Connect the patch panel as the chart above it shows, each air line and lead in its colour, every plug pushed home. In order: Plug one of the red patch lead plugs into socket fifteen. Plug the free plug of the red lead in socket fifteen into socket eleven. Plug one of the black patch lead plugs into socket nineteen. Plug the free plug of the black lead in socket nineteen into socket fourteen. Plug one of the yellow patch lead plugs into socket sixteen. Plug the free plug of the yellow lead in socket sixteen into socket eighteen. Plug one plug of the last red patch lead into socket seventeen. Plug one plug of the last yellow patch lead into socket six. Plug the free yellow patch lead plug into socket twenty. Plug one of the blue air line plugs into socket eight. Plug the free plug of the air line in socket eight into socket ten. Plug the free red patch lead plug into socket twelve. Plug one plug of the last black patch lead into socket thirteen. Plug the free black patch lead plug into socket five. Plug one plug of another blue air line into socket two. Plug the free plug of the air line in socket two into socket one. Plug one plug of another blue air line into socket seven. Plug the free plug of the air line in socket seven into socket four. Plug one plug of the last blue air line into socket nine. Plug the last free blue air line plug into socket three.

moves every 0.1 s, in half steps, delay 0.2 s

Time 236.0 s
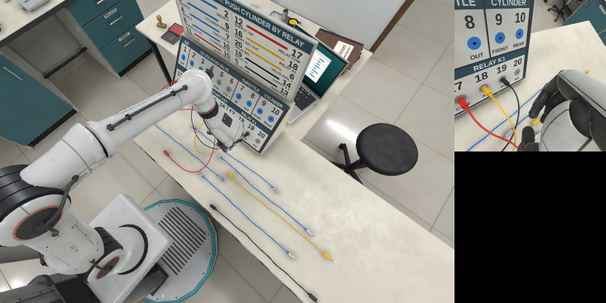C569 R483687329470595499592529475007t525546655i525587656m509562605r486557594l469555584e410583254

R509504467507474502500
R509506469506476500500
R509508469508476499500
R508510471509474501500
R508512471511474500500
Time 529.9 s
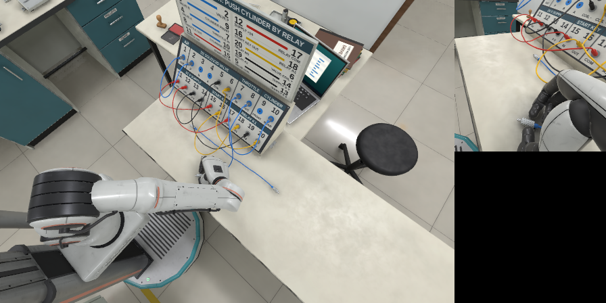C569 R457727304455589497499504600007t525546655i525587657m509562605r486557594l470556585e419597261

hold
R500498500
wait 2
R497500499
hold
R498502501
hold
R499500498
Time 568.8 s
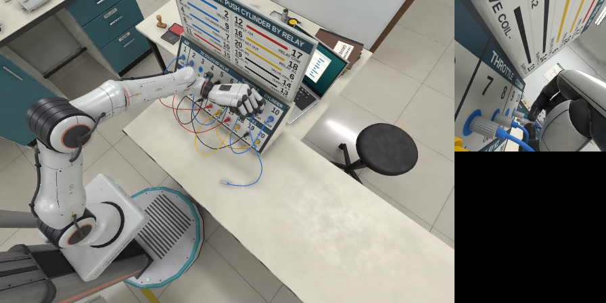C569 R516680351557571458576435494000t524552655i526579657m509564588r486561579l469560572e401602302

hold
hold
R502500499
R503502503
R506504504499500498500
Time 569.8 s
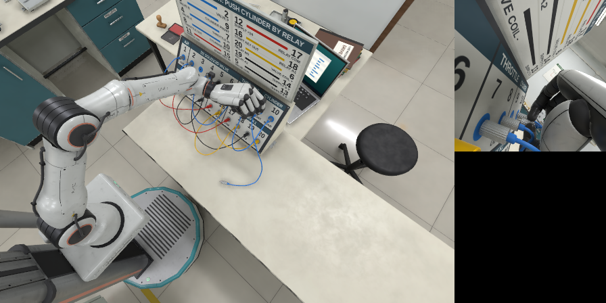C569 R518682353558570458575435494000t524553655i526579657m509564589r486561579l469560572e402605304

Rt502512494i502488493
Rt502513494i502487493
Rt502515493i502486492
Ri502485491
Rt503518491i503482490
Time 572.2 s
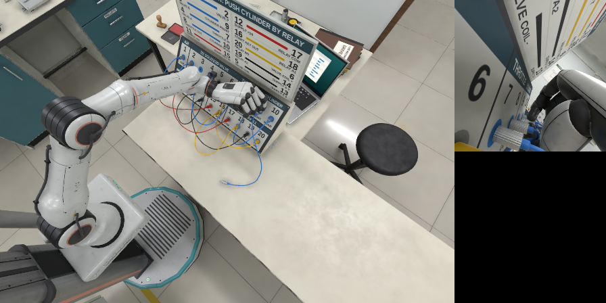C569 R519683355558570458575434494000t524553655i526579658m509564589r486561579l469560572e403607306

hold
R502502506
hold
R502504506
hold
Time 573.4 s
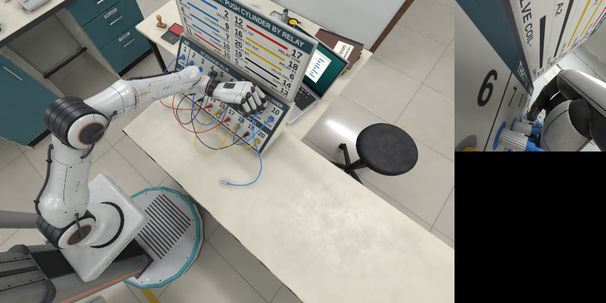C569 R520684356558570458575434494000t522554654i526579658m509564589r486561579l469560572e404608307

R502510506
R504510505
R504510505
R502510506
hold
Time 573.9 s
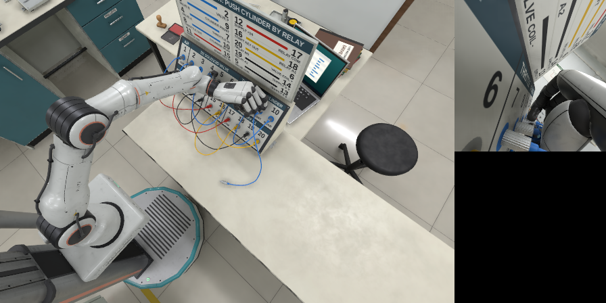C569 R520684356558570458575434494000t522554654i526579658m509564589r486561579l469560572e404609307

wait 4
R501508504
R501506502
hold
R500504500
R497502499
R497500497
hold
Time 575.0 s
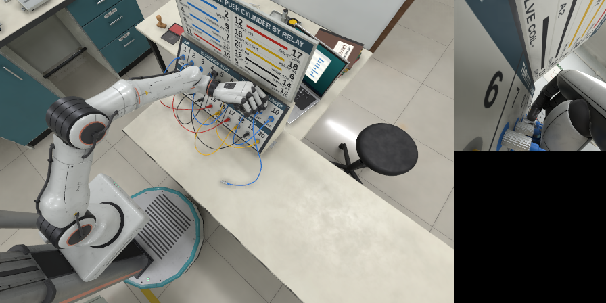C569 R520684356558570458575434494000t522554654i526579658m509564589r486561579l469560572e404608307

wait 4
Rt505522488i504478486m500499501r500500501l501499501
Rt504511494i502490492m500498507r500497504l502497504
Rt502497499i499503498m500499508r500497507l501498506
Rt501493500i498508499m499498512r500497512l501498507
Rt501491501i498508500m499499509
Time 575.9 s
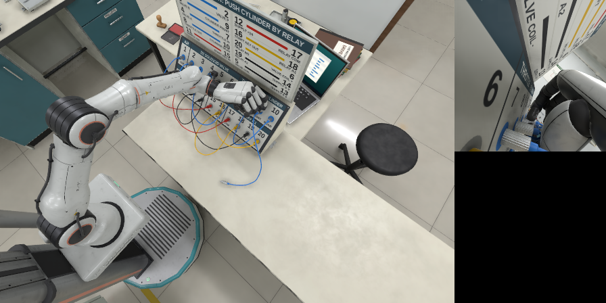C569 R520684356558570458575434494000t523554654i526580657m509563593r486559582l470558575e404608307

Rt501493501m500500507l500499502
Ri500501500r500500502l500499502
Rt501500500l500500502
Rt500502500l500500503
hold
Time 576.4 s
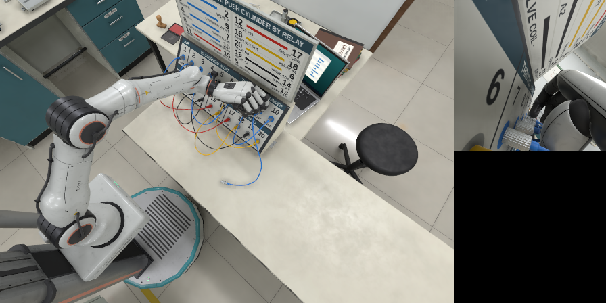C569 R520684356558570458575434494009t524544655i525588657m509562605r486557593l470556581e404608307

Rl500500502
hold
hold
R486484492
R473468487501500502500
R459452483
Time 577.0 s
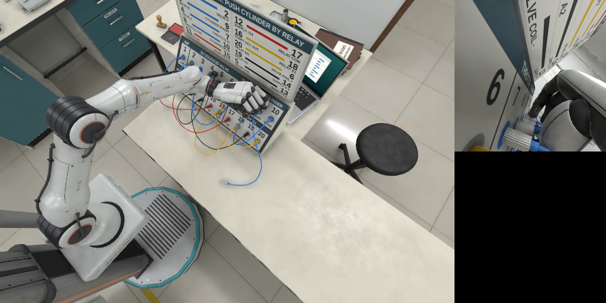C569 R520684356558570458575434494007t525546655i525588657m509562605r486557593l470556584e403607307

R452446480502500506500
R452448471507500512500
R458454463512502521500
R465464458515502527500
R472470460515502527500
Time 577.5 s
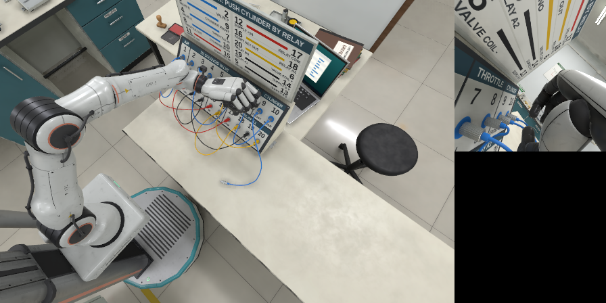C569 R508672351554575461579439492007t525546655i525588657m509562605r486557593l470556584e394594295

R476476460515502527500
R476478460516500526500
R475480458515498527500
R476484454513496527500
R476490455513494527500
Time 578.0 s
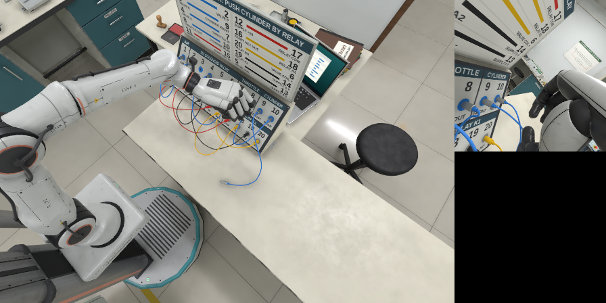C569 R499666341534590473591461485007t525546655i525588657m509562605r486557593l470556584e386585279

R476494455512492525500
R479498457509488524500
R479502457507486525500
R480506459507484525500
R482510458507484523500
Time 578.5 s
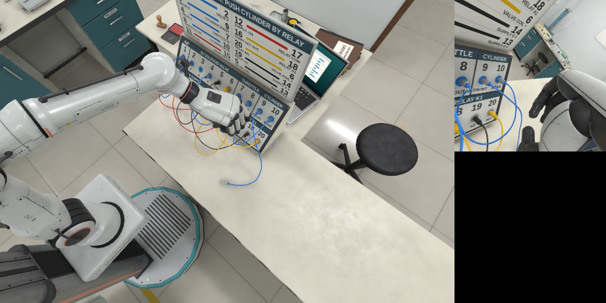C569 R492666330512598484599486490007t525546655i525588657m509562605r486557593l470556584e379580266

R484512459506482521500
R486514463507480519500
R487516466506480517500
R490518468506478515500
R491516471507478512500
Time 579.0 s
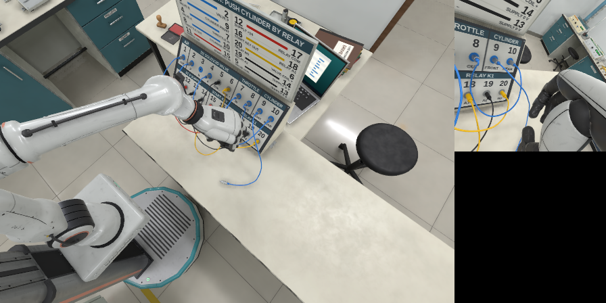C569 R487669321496599490600505506007t525546655i525588657m509562605r486557593l470556584e375579260

R494516472506480510500
R495516476507480508500
R496518478507480506500
R497516480507482506500
R497516480507482506500
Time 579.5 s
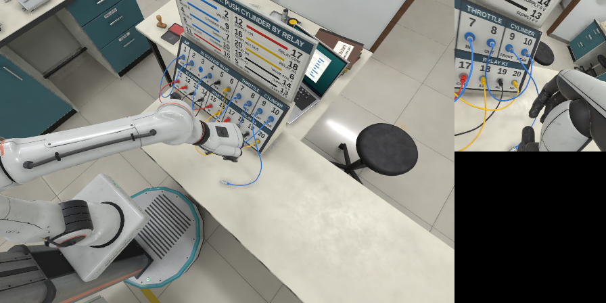C569 R484674313486599494595515527007t524546655i525588657m509562605r486557593l470556584e374579257

R497518482506480504500
R497518482506480504500
R498518484508482503500
R499518485508482503500
R498520484506480504500
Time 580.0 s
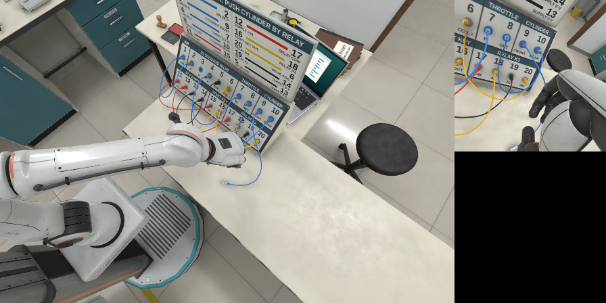C569 R483679309482598497587517546007t524546655i525588657m509562605r486557593l470556584e375579257

R500520483508480503500
R501520485508480505500
R498522484508478505500
R500526483508478505500
R500528483509478507500
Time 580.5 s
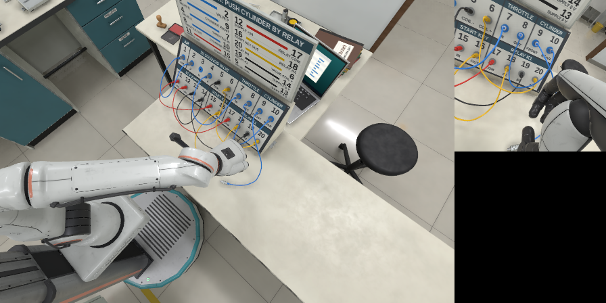C569 R483685304479598500575516564007t524546655i525588657m509562605r486557593l470556584e382580257

R502530484511476506500
R502536482512474508500
R502540482512476510500
R501542485512478510500
R503546486512476510500
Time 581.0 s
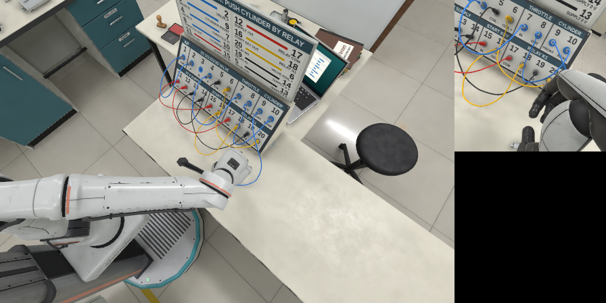C569 R483693300473596503558514580007t524546655i525588657m509562605r486557593l470556584e393583256

R504552488513478512500
R506558487514478514500
R506562487514480514500
R503570490511484511500
R500572494507490506500
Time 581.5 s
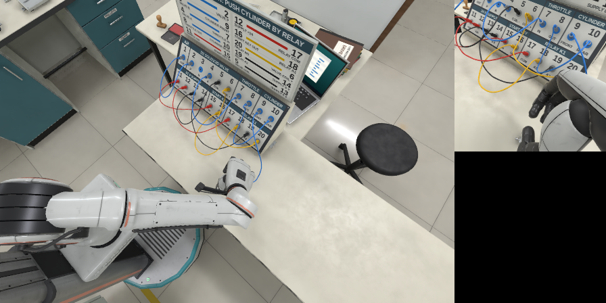C569 R484706297462592508538508592007t524546655i525588657m509562605r486557593l470556584e412592255

R498556494503494503500
R499536496
R497516499
hold
hold
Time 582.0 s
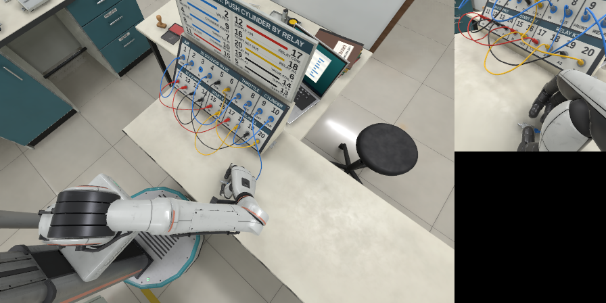C569 R484723295455589509528504596007t524546655i525588657m509562605r486557593l470556584e427603254

hold
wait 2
R498498501
R497498503
hold
hold
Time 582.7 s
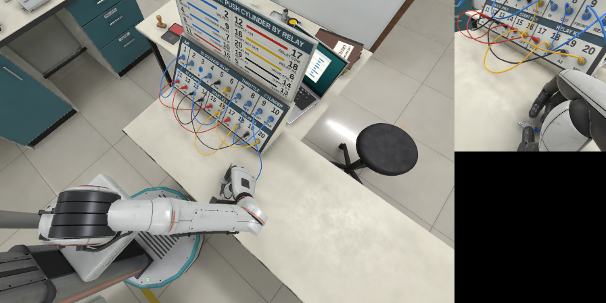C569 R484723296456589509529504596007t524546655i525588657m509562605r486557593l470556584e426602254

hold
R499500498500502500500
R499504498
R499506496499502498500
R499506496501502497500
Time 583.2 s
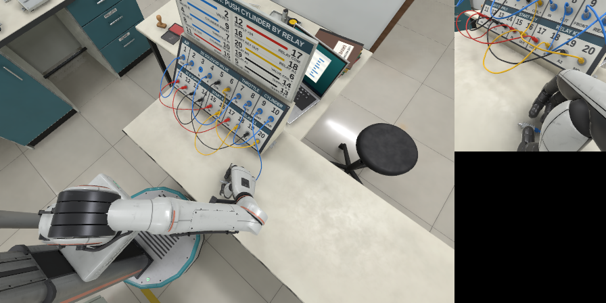C569 R484723296456589510530504595007t524546655i525588657m509562605r486557593l470556584e426602254

R499506498
R499508498500502500500
R500508500
R498506501
R498504501
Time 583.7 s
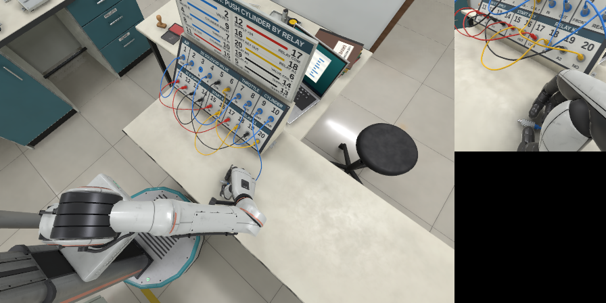C569 R484726295457589511531504595007t524546655i525588657m509562605r486557593l470556584e427603254

R497502499
hold
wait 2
R500500500
hold
R498500501
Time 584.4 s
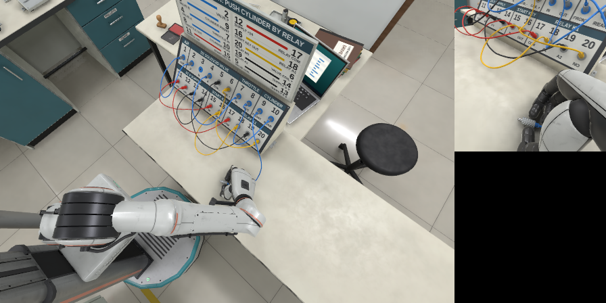C569 R484727295457590511531504595007t524546655i525588657m509562605r486557593l470556584e428604254

R496500500
R497502499
hold
R498500501
hold
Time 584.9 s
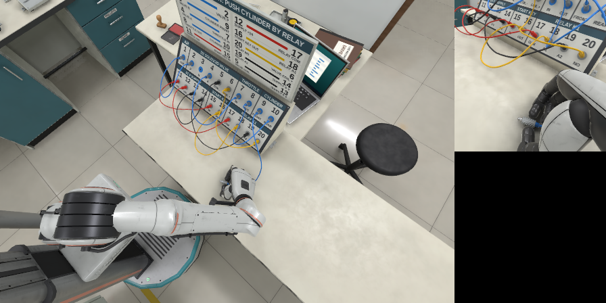C569 R484728295457590511531504595007t524546655i525587656m509562605r486557593l470556584e428604254

hold
R497500499
hold
Rt500504500i500496501
hold
Rt500504500i500495500
Rt500503500i501495500
Rt500503500i501495500
Rt500499499i500499499
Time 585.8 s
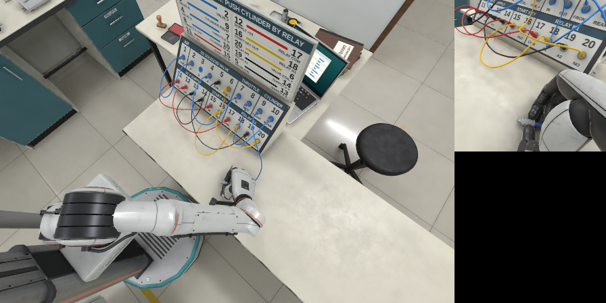C569 R484727295457590511531504595001t525550655i525583657m509562605r486557593l470556584e428604254

Rt500501498i500498498m500500498r500501498l501500499
Rt500504497i500496497m500499495r500500496l501500496
Rt501505498r500500496
Ri500497499m500500495r500500496l501501496
R498500501t500502500i500499500m500500495r500500496l501501497
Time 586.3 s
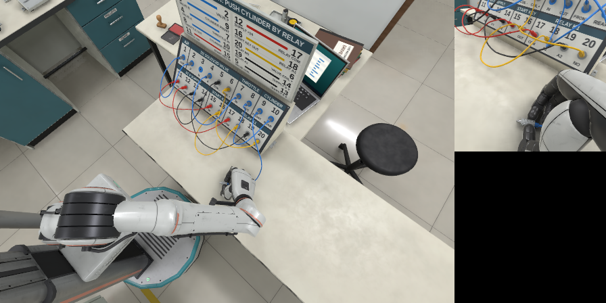C569 R484728295457590511531504595000t524551654i526580656m509562602r486557591l470556582e428604254

Rr500500496l500501497
Rm500501496r499501497l500501497
Rt500503499i500498500r499501497
Rt500504499i500497499m500501497r500501497l500501497
Rm500501497r500501497l500501497
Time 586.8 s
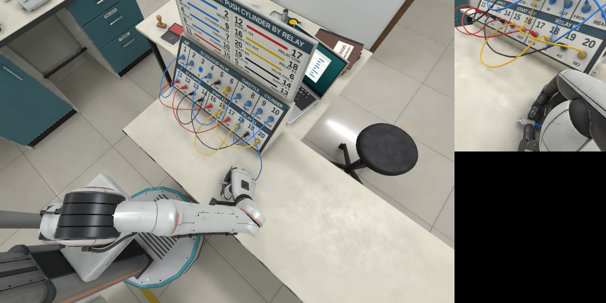C569 R484728295457590511531504595000t525551654i526581656m509562595r486557585l470558577e428604254

Rt501505498i501496498m500501497l500501497
Rm500501497r499502498
hold
R498496501t501509496i501492496m499500500r500502499
R497492499t501513494i502488494
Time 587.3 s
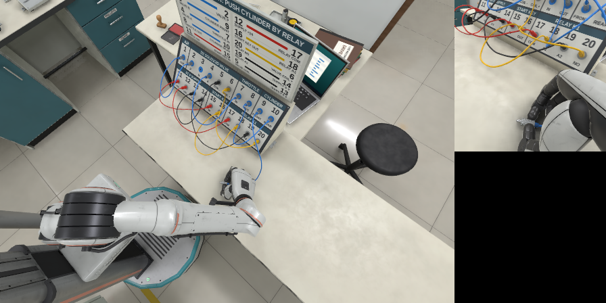C569 R484728295457590511531504595000t525551654i526580656m510564590r486559581l469559573e428604254

R497488499t501511495i502490495m500500499r500501499
R497484499t500507497i501493497r499501498l500500499
R500480500t500505498i501495498
R500478500
R498484501
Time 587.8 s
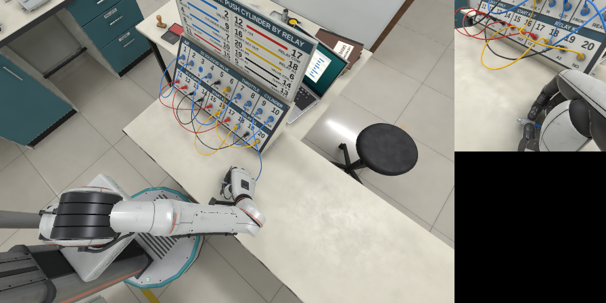C569 R484725295457590511531504595000t525552654i526580656m509564589r485561579l469559572e426603254

hold
hold
hold
R496478501499504498500
R493458503499506496500
R487440505495508493500t501506497i501494497
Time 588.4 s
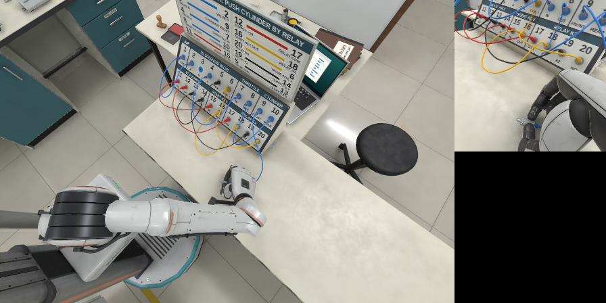C569 R484723295457590511531504595000t525552654i526580656m509564589r485561579l469559572e426602254

R481430507493512494500t501508497i501493497
R477426507491514493500t501510496i502491496
R472428504489516489500t501511495i502490495
R468430506489520489500t501512494i502488494
R469430508488520490500t501513493i502487493
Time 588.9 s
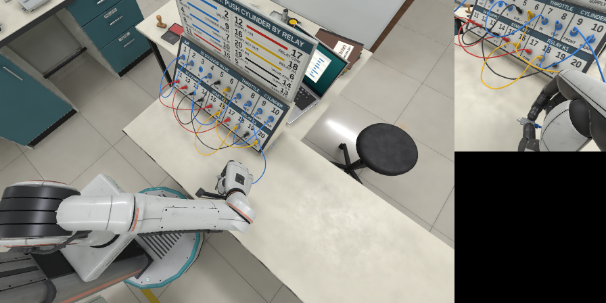C569 R481707297463592510541507591000t525552654i526580656m509564589r485561579l469559572e410590255

R467434508486520491500
R466436511487522488500t502515493i503486493
R466442513488520490500t501515493
R470446516488520492500
R472452517490518491500
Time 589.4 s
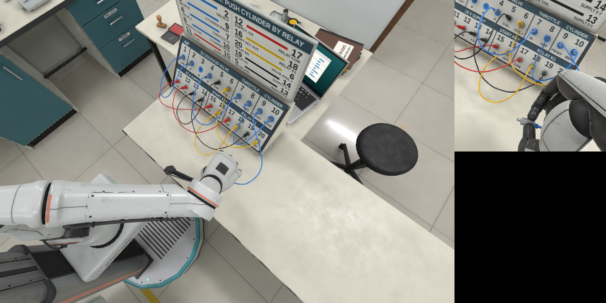C569 R473689299475597505560511579000t525552654i526579656m509564589r485561579l469559572e381580255

R473458519492516490500
R475464518493516492500
R477466519493516492500
R478470521493516494500
R480472521493514494500
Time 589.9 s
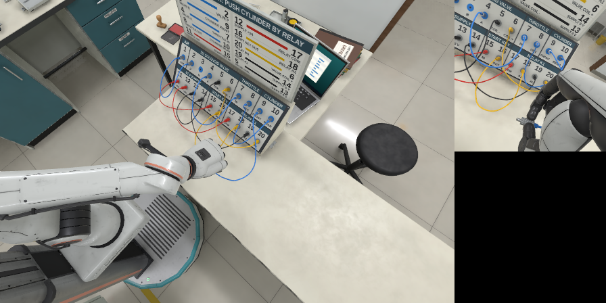C569 R465676304485599500575512565000t525553655i527580657m509564589r485561579l469559572e358579251

R480474521493514494500
R480476521494514496500
R481476522494512496500
R481478522496512495500
R479478523495514493500
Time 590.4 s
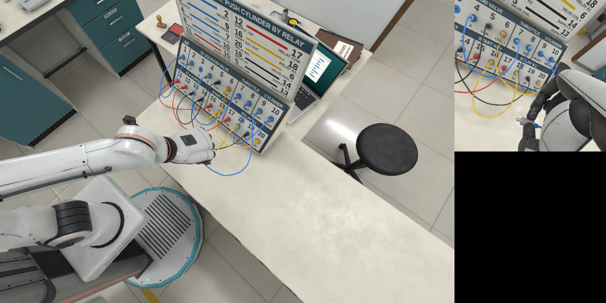C569 R460669310490599496584511553000t525553655i527580657m509564589r485561579l469559572e351580245

R478478526495514493500
R480478527495514493500
R481480529496514495500
R479478534495514493500
R478478536495516491500
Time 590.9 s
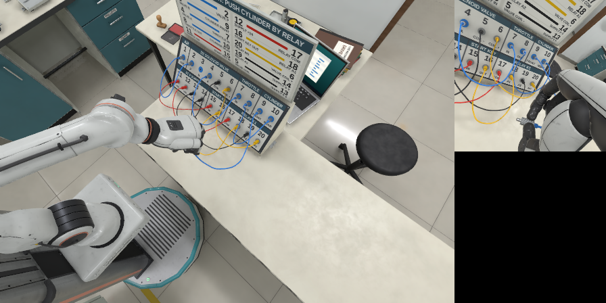C569 R455663316496600492591507540000t525553655i527580657m509564589r485561579l469559572e350581240

R477478541495518491500
R475480546496518491500
R474480555495518487500
R472482560494520485500
R474486566496520484500
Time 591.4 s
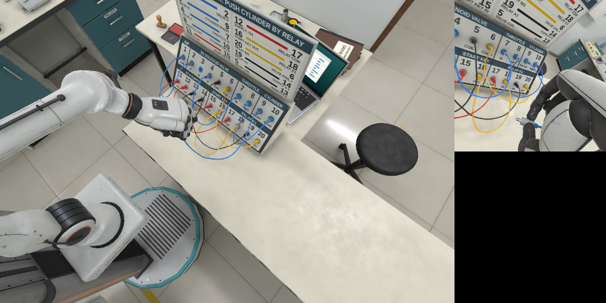C569 R449657328504599488597499524000t525553655i527580657m509564589r485561579l469559572e357580240

R473490570498520484500
R476494571498518484500
R479498573496516484500
R482502571496514484500
R483506573498514484500
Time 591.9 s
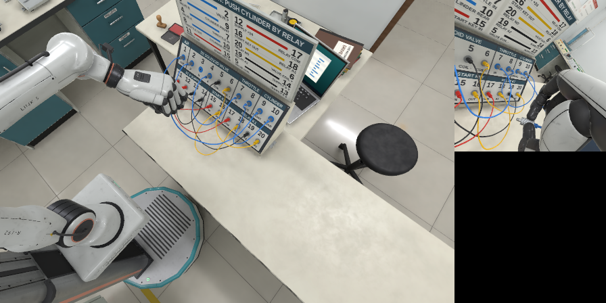C569 R444653345517597484598484507000t525553655i527580657m509564589r485561579l469559572e365578252

R489508573497514482500
R494510573495514481500
R498514572494512479500t502514493i502486492
R499518571494510479500
R505522569492508479500
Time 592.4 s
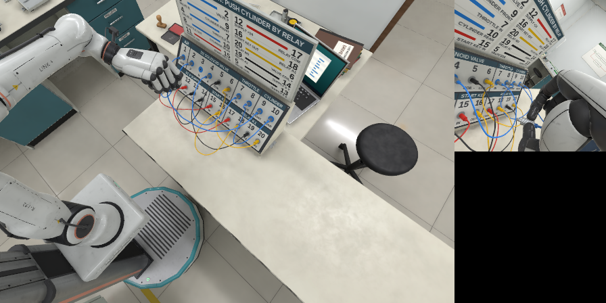C569 R441654365531592478594467494000t525553655i527579657m509564589r485561579l469559572e370582277

R511526567491506478500
R514530565491504478500
R517534562490504480500
R520538557489502483500
R521544554490502485500
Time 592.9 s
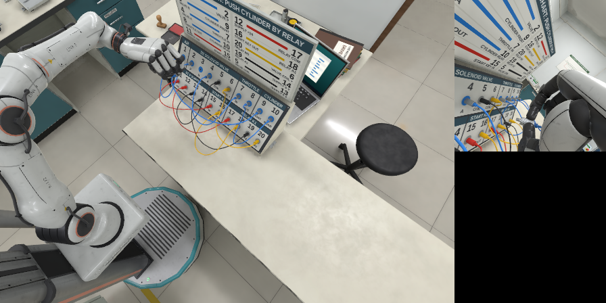C569 R443659385548582469584447490000t526553655i528579657m509564589r485561579l469559572e371595304

R521548550493502488500
R524552546495502491500
R525556542494500496500
R524556536495500498500
R518542525496500500500t501515493i501485492
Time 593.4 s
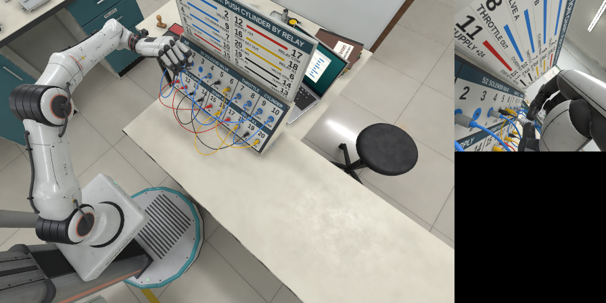C569 R449670400557572460576436492000t526553655i528579657m509564589r485561579l469559572e374614324

R513526517
R507510506
Rt501512494i502488494
Rt500507496i501492496
hold
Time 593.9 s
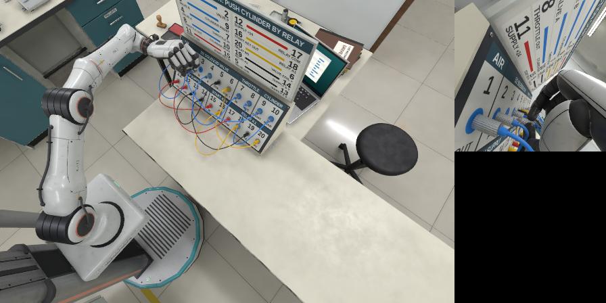C569 R453680407557570457576435494000t525553655i526579657m509564589r485561579l469559572e376628332

hold
Rt501508497
R502498495
hold
R502498495
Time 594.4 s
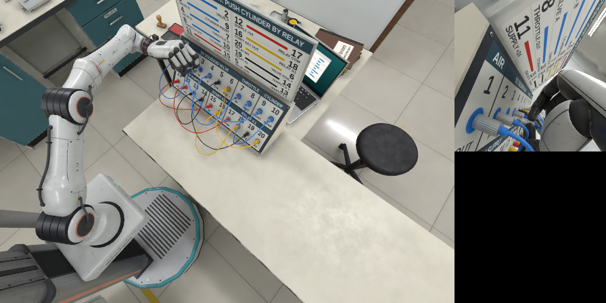C569 R453680407557570458576435495000t524552655i526579657m509564589r485561579l469559572e376627331

hold
R501498497499502498500
hold
R501500497500500500500
R502500499
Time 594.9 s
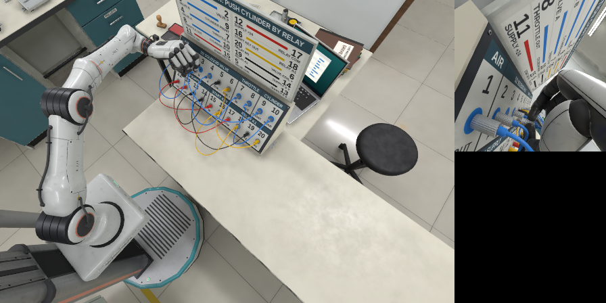C569 R453680406557570457575435494000t524552655i526579657m509564589r485561579l469559572e376628332

R503500503
R505502507
R507502506
R507504506
R507502506t501510495i502490495
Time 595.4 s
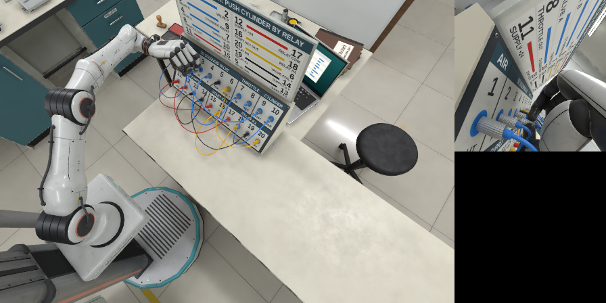C569 R454681408557570457576435494000t524552655i526579657m509564589r485561579l469559572e377630333

R505500502t501512494i502489494
R503498501t502513493i503488493
R502498499t502514493i503486493
Rt502516492i503485491
hold
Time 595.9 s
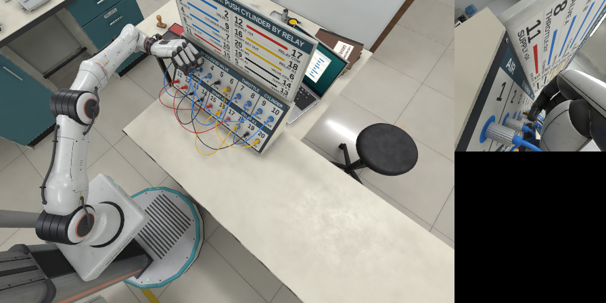C569 R455682409557570458576435495000t524553655i527579657m509564589r485561579l469559572e377632334

hold
hold
hold
R501500497t504522488i504479487
Rt504524486i504477485
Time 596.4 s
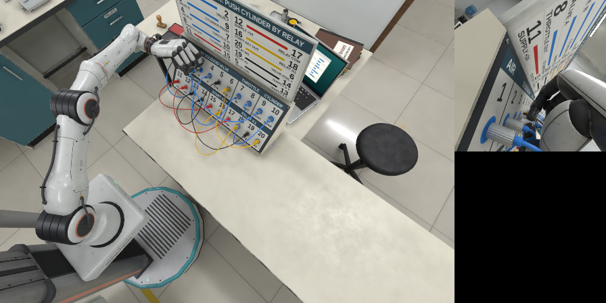C569 R455682409558570458576435495000t524553655i527579657m509564589r485561579l469559572e377632334

R502500499
R502500499
R502500499
R502500499
R504500499
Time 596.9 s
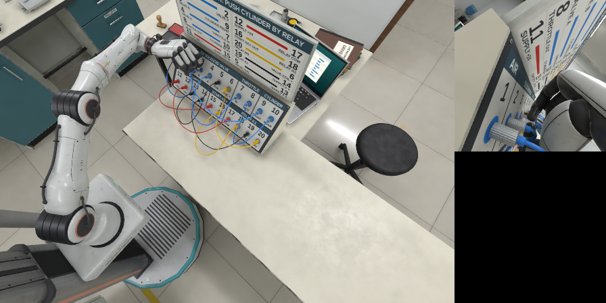C569 R456683410557570458576435495000t524553655i526579657m509564589r485561579l469559572e377633334

R504500500
R503500501
R502502499499502498500
R502502499
hold
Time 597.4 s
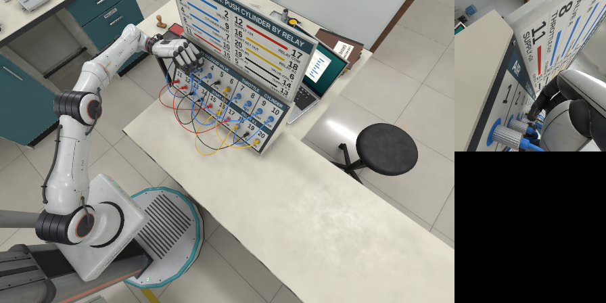C569 R456683410557570458575435494000t524553655i526579657m509564589r485561579l469559572e378634335

hold
hold
R500500500
R501500502
hold
R501502502
